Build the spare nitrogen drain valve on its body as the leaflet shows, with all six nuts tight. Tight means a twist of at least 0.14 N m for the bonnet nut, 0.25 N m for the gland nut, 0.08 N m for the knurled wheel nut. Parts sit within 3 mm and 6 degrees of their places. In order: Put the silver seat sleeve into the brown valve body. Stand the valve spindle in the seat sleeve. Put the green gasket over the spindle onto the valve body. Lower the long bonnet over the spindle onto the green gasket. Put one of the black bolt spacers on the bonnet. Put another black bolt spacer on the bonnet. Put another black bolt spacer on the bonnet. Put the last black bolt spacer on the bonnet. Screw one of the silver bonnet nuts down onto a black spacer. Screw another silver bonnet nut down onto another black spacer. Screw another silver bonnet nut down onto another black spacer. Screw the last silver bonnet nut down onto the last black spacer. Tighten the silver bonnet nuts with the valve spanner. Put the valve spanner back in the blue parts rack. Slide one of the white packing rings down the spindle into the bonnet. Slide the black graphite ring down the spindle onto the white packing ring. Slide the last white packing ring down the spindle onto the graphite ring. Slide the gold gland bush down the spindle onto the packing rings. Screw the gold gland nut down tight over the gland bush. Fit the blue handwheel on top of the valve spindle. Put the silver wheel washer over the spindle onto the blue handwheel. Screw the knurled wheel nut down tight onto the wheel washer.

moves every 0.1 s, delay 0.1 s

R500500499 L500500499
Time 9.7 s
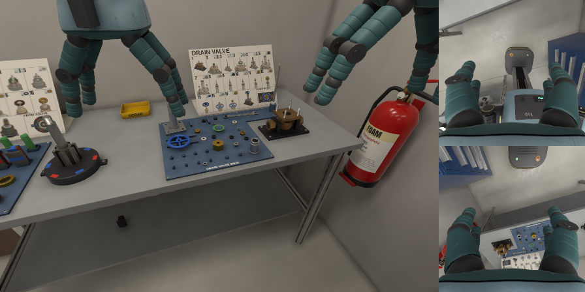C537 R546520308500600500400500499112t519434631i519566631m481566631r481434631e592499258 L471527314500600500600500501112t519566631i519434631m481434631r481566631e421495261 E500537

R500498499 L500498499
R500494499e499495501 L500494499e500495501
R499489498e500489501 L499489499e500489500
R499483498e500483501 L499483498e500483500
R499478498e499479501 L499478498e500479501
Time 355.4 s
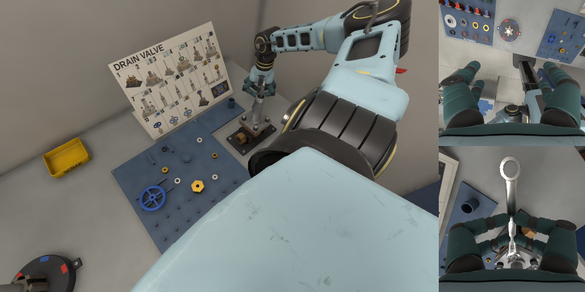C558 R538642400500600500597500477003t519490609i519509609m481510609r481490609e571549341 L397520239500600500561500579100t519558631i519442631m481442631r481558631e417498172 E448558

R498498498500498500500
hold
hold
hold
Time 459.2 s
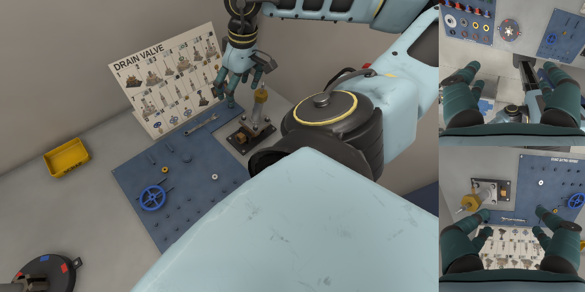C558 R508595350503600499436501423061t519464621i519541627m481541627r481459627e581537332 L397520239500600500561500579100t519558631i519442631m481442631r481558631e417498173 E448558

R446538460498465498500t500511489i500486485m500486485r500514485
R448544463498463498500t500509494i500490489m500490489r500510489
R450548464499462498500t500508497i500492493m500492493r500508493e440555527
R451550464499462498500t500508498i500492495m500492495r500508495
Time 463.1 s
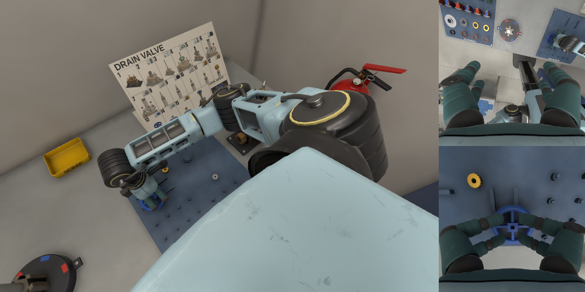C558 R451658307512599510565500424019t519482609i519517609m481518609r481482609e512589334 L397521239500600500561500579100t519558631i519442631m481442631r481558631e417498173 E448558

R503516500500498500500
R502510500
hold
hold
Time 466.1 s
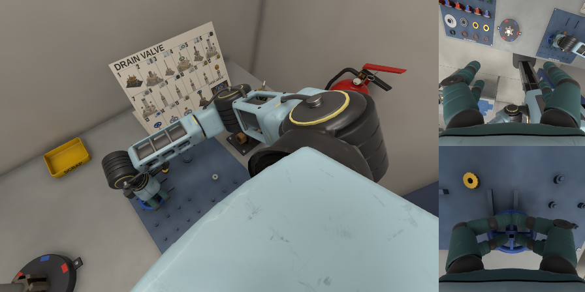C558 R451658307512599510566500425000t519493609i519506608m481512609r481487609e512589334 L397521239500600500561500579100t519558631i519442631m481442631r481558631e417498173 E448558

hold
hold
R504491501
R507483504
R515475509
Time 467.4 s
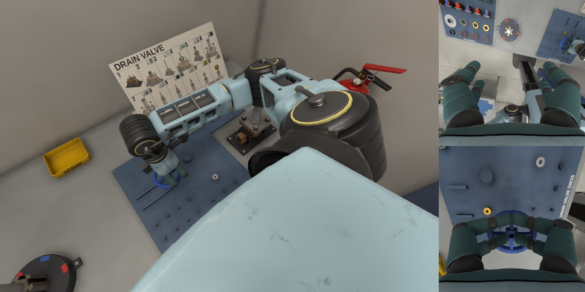C558 R469636319511599510566501425000t519493609i519506608m481512609r481487609e534576346 L397521239500600500561500579100t519558631i519442631m481442631r481558631e417498173 E448558

R530471520
R530472520
R530472520
R529472520
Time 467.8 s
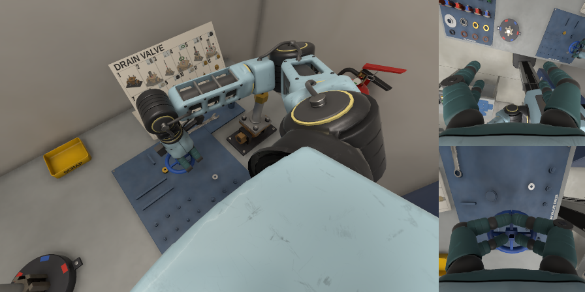C558 R479626326511599510566500425000t519493609i519506608m481512609r481487609e546567348 L397521239500600500561500579100t519558631i519442631m481442631r481558631e417498172 E448558

R529472520501499500500
R529472520
R529472520
R529472520
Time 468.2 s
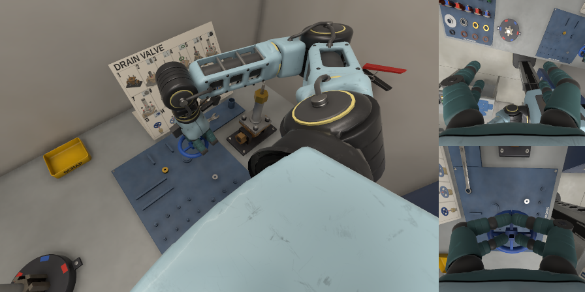C558 R489616333510599511567502426000t519493609i519506608m481512609r481487609e559557347 L397521239500600500561500579100t519558631i519442631m481442631r481558631e417498172 E448558

R529473520
R529473521
R529473521
R529473521
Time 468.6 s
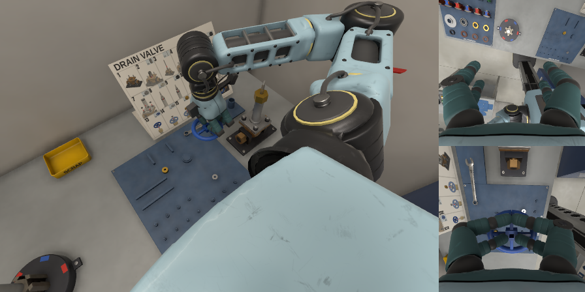C558 R499607341510599511567501426000t519493609i519506608m481512609r481487609e571547341 L397521239500600500561500579100t519558631i519442631m481442631r481558631e417498173 E448558

R529473521
R530474522e527483477
R530475523501499500500e524485476
R530477523e521489477
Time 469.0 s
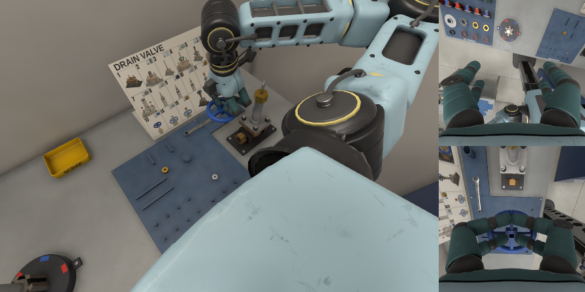C558 R509597349510599511567501426000t519493609i519506608m481512609r481487609e581540333 L397520239500600500561500579100t519558631i519442631m481442631r481558631e417498173 E448558

R531478523
R531480524
R532482525
R532487527
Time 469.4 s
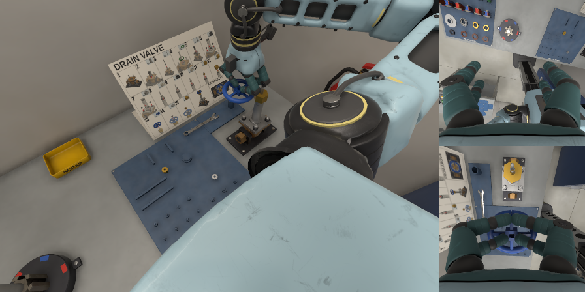C558 R520590358510599512568502426000t519493609i519506608m481512609r481487609e587536324 L397520239500600500561500579100t519558631i519442631m481442631r481558631e417498173 E448558

R533491528
R533497527
R531503525
R525509521e504500494
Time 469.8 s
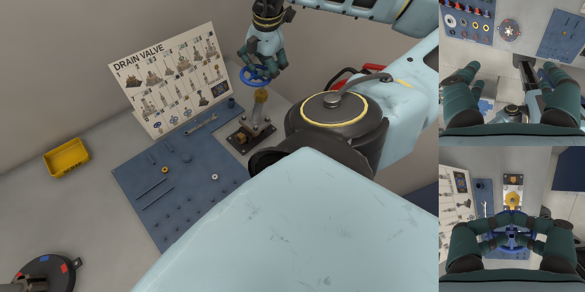C558 R532587368510599511568502426000t519493609i519506608m481512609r481487609e590534319 L397520239500600500561500579100t519558631i519442631m481442631r481558631e417498173 E448558

R519513516
R510514509
R504513503
R501509499
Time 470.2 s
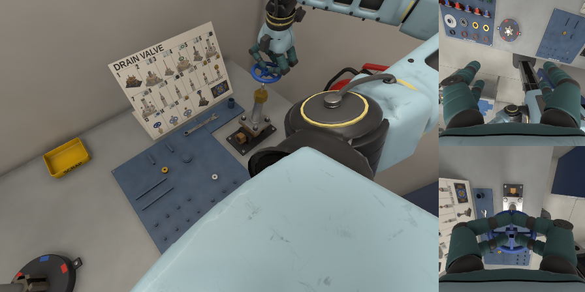C558 R538592374510599511568501426000t519493609i519506608m481512609r481487609e591534318 L397520239500600500561500579100t519558631i519442631m481442631r481558631e416498173 E448558

R500505498
hold
hold
R500499498
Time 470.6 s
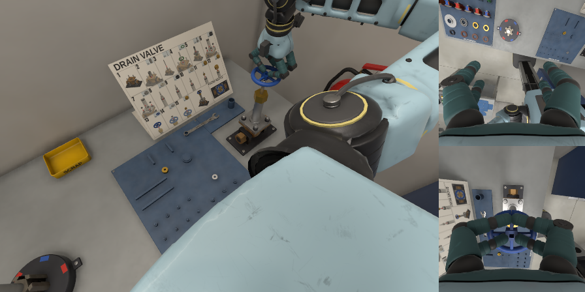C558 R538594374510599512568502426000t519493609i519506608m481512609r481487609e591534318 L397520239500600500561500579100t519558631i519442631m481442631r481558631e417498173 E448558

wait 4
R499498497
hold
hold
hold
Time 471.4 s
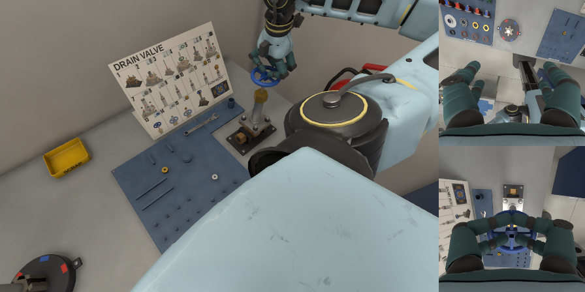C558 R537594374510599512568502426000t519493609i519506608m481512609r481487609e591534318 L397520239500600500561500579100t519558631i519442631m481442631r481558631e417498173 E448558

hold
R500500498
R500502497
R500504497
R500505498
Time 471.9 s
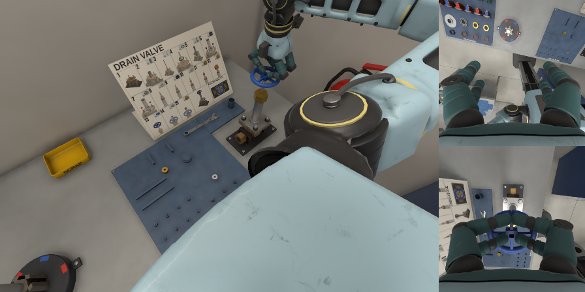C558 R537595373510599512568502426000t519493609i519506608m481512609r481487609e591534318 L397520239500600500561500579100t519558631i519442631m481442631r481558631e417498173 E448558

R500505499
R500505499
R501505498
R501506498
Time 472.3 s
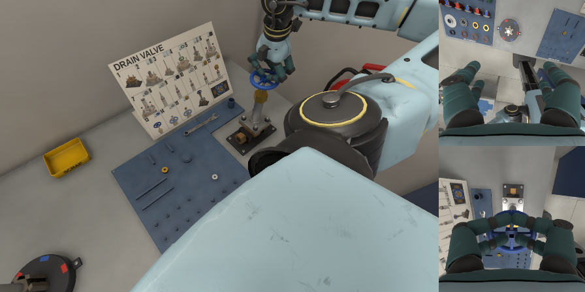C558 R537597373510599512568502426000t519493609i519506608m481512609r481487609e591534319 L397520239500600500561500579100t519558631i519442631m481442631r481558631e417498173 E448558

R500505498
R500505498
R500505498
R500505499
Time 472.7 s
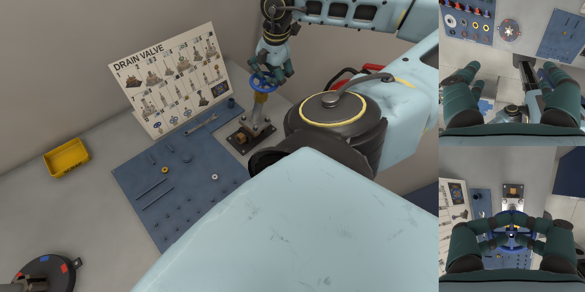C558 R537600373510599512568502426000t519493609i519506608m481512609r481487609e591534319 L397520239500600500561500579100t519558631i519442631m481442631r481558631e417498173 E448558

R500505499
R500505499
R501505498
R501505498
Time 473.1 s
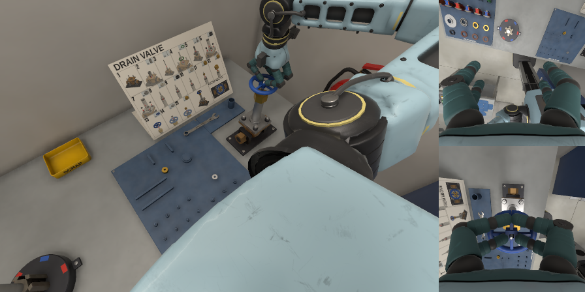C558 R537602373510599512568502426000t519493609i519506608m481512609r481487609e590534319 L397520239500600500561500579100t519558631i519442631m481442631r481558631e417498173 E448558

R501504498
hold
hold
hold
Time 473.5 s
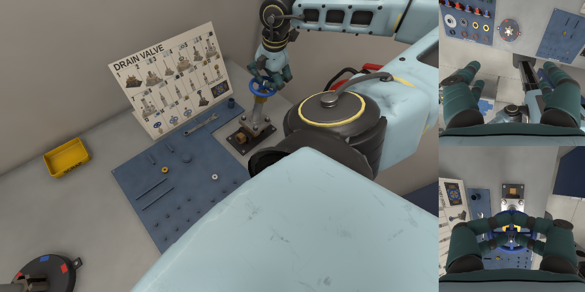C558 R537603373510599512568502426000t519493609i519506608m481512609r481487609e590534319 L397520239500600500561500579100t519558631i519442631m481442631r481558631e417498173 E448558

R500498498i500499499
R500495499t500498500i500502500m500499499r500501499
R500487499t500493501i500507501m500503500r500498500
R500479498t500490501i500511501m500505500r500496500
R499474497t500491501m500506501
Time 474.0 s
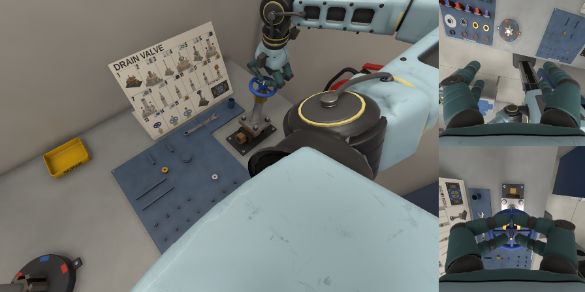C558 R537600373510599512568502426008t519488609i519511609m481514609r481485609e591534319 L397520239500600500561500579100t519558631i519442631m481442631r481558631e417498173 E448558

R497474496t500494500m500504500e502504499
R491477491r500498500e500504502
R483482485
R475491478
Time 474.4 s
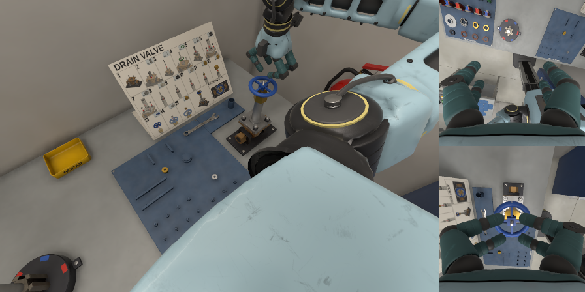C558 R534592371510599512568502426020t519482609i519518609m481518609r481482610e591535319 L397521239500600500561500579100t519558631i519442631m481442631r481558631e416499173 E448558

R470501472
R469515468499500501500
R470528465498501502500
R472541463497501503500
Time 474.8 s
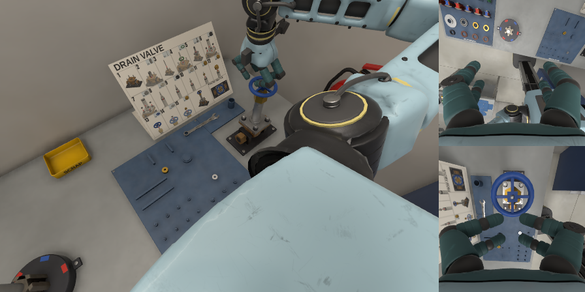C558 R524596361510599512567502426020t519482609i519518609m481518609r481482610e588535323 L397521239500600500561500579100t519558631i519442631m481442631r481558631e417498173 E448558

R474551462496501503500
R476557462496501503500
R477560463496502503500
R478561463497502503500
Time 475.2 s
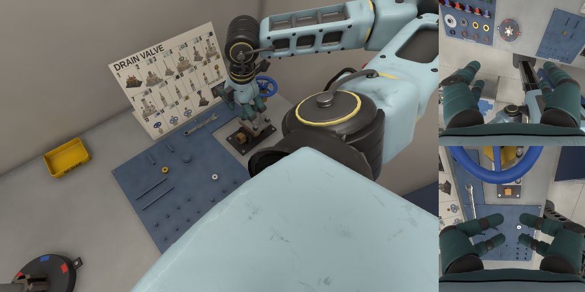C558 R514615348508599507566500425020t519482609i519518609m481518609r481482610e583539331 L397521239500600500561500579100t519558631i519442631m481442631r481558631e417498173 E448558

R478561463497501503500
R479561463
R480559465
R483555468
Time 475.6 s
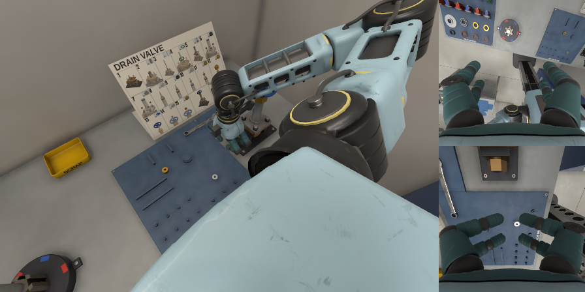C558 R507637335506600504565499424020t519482609i519518609m481518609r481482610e573550340 L397521239500600500561500579100t519558631i519442631m481442631r481558631e417499173 E448558

R485549472
R488542477
R491535482
R494526488
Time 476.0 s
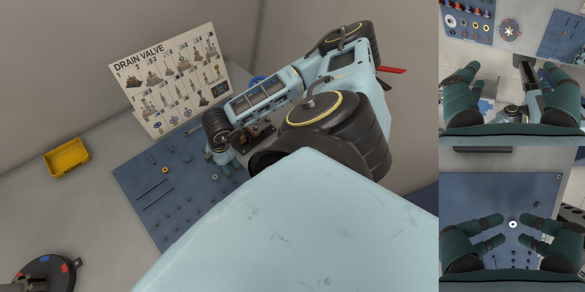C558 R502653327506600504565500424020t519482609i519518609m481518609r481482610e564562344 L397521239500600500561500579100t519558631i519442631m481442631r481558631e417499173 E448558

R497519493e490510503
R499511497500500500500
R500506499
R500502499
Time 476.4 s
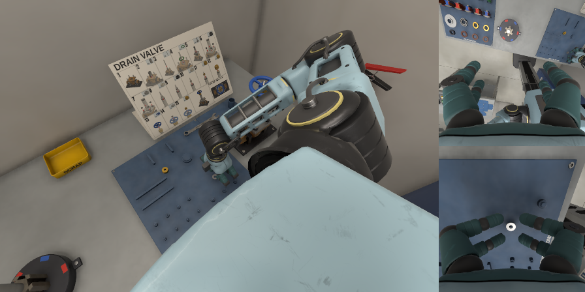C558 R501658325506600504565500424020t519482609i519518609m481518609r481482610e560565344 L397520239500600500561500579100t519558631i519442631m481442631r481558631e417498173 E448558

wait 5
R501500500
hold
hold
hold
R501507500t500501500r500501500
R501514501
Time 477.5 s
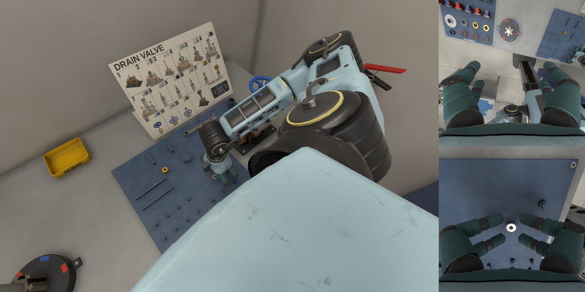C558 R501659325505600504565500424020t519482609i519518609m481518609r481482610e560565344 L397520239500600500561500579100t519558631i519442631m481442631r481558631e417498173 E448558

R501517500
R500514500
R500508499
hold
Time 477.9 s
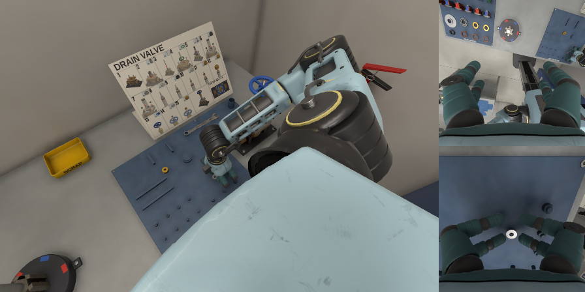C558 R501664326506600504565499424019t519483609i519518609m481518609r481483609e559568344 L397520239500600500561500579100t519558631i519442631m481442631r481558631e417498173 E448558

R501500499
hold
hold
Rt500505500i500495500m500495500r500505500
hold
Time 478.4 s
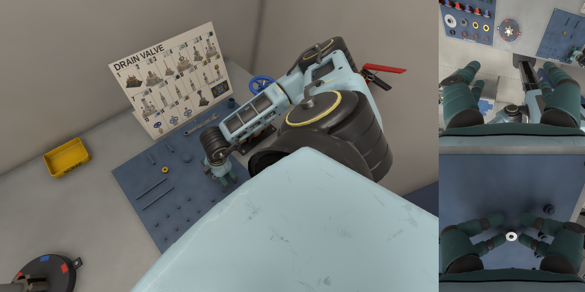C558 R501665326505600504565500424018t519483609i519517609m481517609r481483609e559568344 L397520239500600500561500579100t519558631i519442631m481442631r481558631e417498173 E448558

Rt500505500i500495500m500495500r500505500
Rt500505500i500495500m500495500r500500499
Rt500505500i500495500m500501500
Rt500505500i500495500m500501500
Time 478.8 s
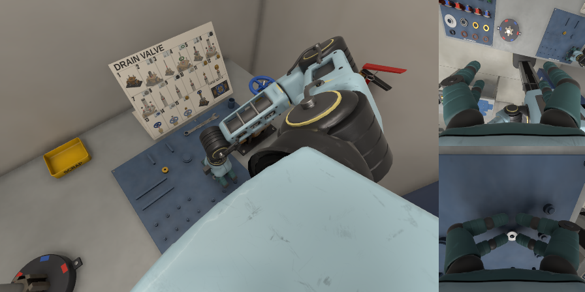C558 R501665326505600504565500424005t519490609i519511609m481512609r481486609e559568344 L397520239500600500561500579100t519558631i519442631m481442631r481558631e417498173 E448558

Rt500505500i500495500
Rt500504500i500495500
Rt500501499i500499498m500498499r500502499
Ri500499498m500497499
Rt500500498
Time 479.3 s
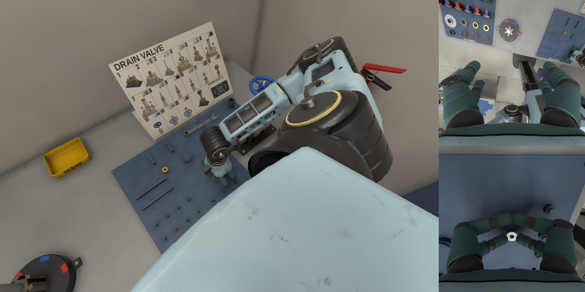C558 R501665326505600504565500424000t519494609i519508609m481513608r481487608e559568344 L397520239500600500561500579100t519558631i519442631m481442631r481558631e417498173 E448558

Rt500502499i500497498m500496499r500503499
Rm500497499
hold
Ri500498499r500503499
Rt500501499
hold
R500498499
R500496500
R500494500
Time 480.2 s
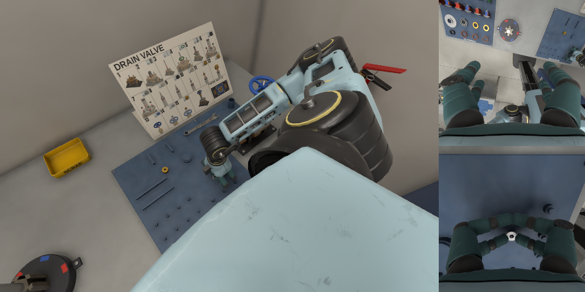C558 R501664326505600504565500424000t519494609i519507609m481512609r481487609e559568344 L397520239500600500561500579100t519558631i519442631m481442631r481558631e417498173 E448558

R501493499
R501492499
R501492499
R501493499
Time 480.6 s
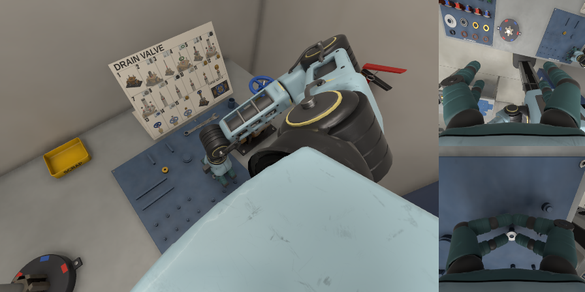C558 R501662326505600504565500424000t519494609i519507609m481512609r481487609e560566344 L397520239500600500561500579100t519558631i519442631m481442631r481558631e417498173 E448558

R500495499
R500497499
hold
hold
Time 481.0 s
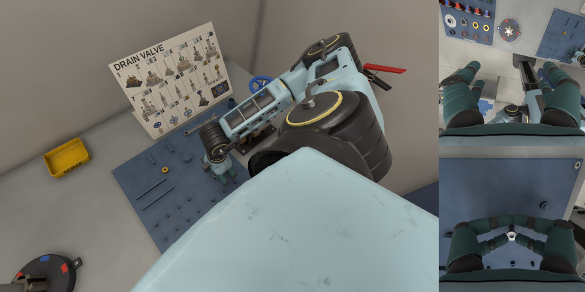C558 R501660326505600504565500424000t519494609i519507609m481512609r481487609e560566344 L397520239500600500561500579100t519558631i519442631m481442631r481558631e417498173 E448558

R501490501t500500499
R503479504
R505467510
R507460516i500499499
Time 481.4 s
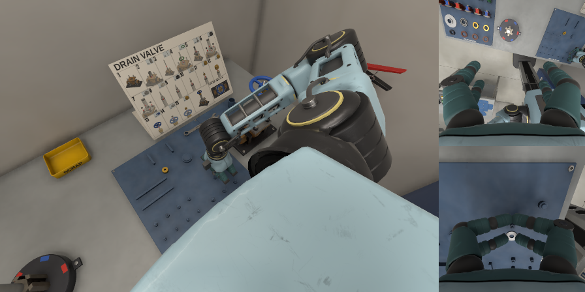C558 R502654327505600504565500424000t519494608i519507609m481512609r481487609e563562344 L397521239500600500561500579100t519558631i519442631m481442631r481558631e417498173 E448558

R509455520
R510453522i500499499
R511453524
R512454525t500501500
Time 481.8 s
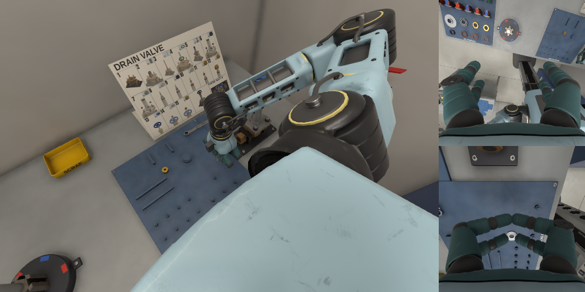C558 R505638335505600504565500424000t519494608i519507608m481512609r481487609e571551341 L397520239500600500561500579100t519558631i519442631m481442631r481558631e417498173 E448558

R513454525t500502500i500498499
R514454525
R514454525
R515455525e517487483
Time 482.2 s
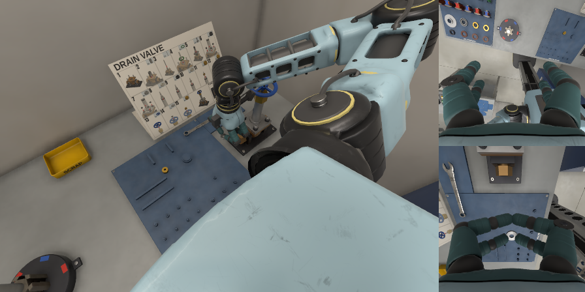C558 R509622344505600504565500424000t519494609i519507609m481512609r481487609e579542335 L397520239500600500561500579100t519558631i519442631m481442631r481558631e417498173 E448558

R517456525
R519456525t500501499
R521457525
R522457525t500500499
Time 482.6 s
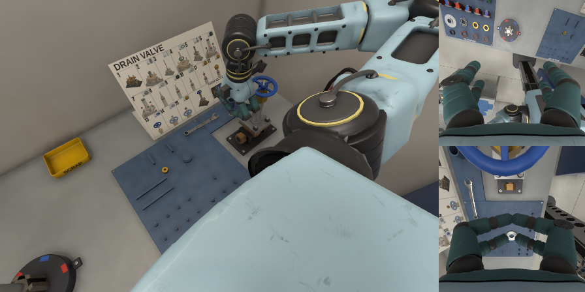C558 R516606353505600504565500424000t519494609i519507609m481512609r481487609e585538328 L397520239500600500561500579100t519558631i519442631m481442631r481558631e417498173 E448558

R524459525
R527460526500501499500
R530464526i500499499
R532469526e507499490
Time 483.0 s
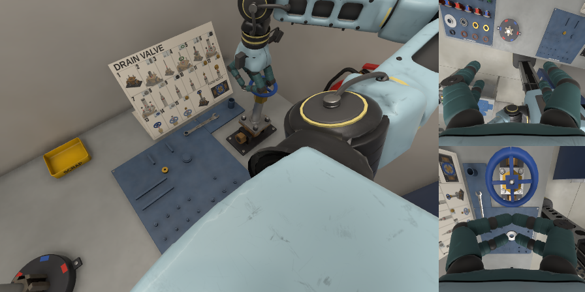C558 R525592363505600504565500424000t519493608i519507609m481512609r481487609e588536323 L397520239500600500561500579100t519558631i519442631m481442631r481558631e417498173 E448558

R532479525
R529491523
R525504518t500502500i500498499
R519513513
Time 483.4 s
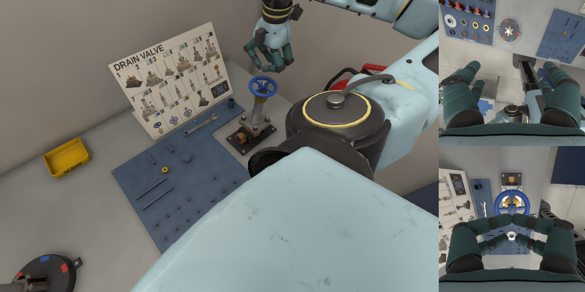C558 R535588372505600503565499424000t519494608i519507608m481512609r481487609e590536320 L397521239500600500561500579100t519558631i519442631m481442631r481558631e416499173 E448558

R511516507
R505515502t500501499
R502510499
R501506499
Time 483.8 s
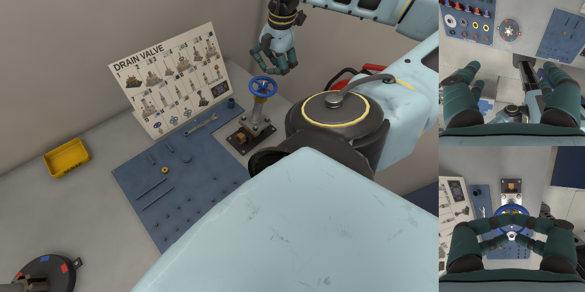C558 R538594374506600504565499424000t519494609i519507609m481512609r481487609e591535319 L397521239500600500561500579100t519558631i519442631m481442631r481558631e417499173 E448558

hold
hold
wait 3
R499499498
hold
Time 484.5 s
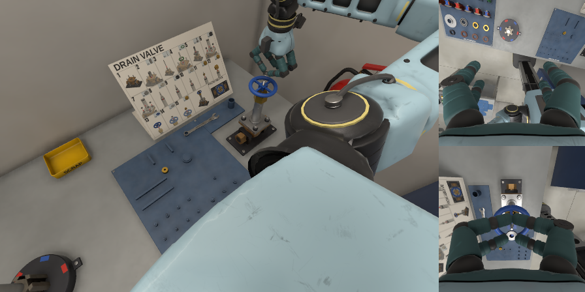C558 R538594374506600504565499424000t519494609i519507609m481512609r481487609e591535319 L397521239500600500561500579100t519558631i519442631m481442631r481558631e417499173 E448558

hold
R500499498
hold
Ri500499499
hold
R501503498
R500510497
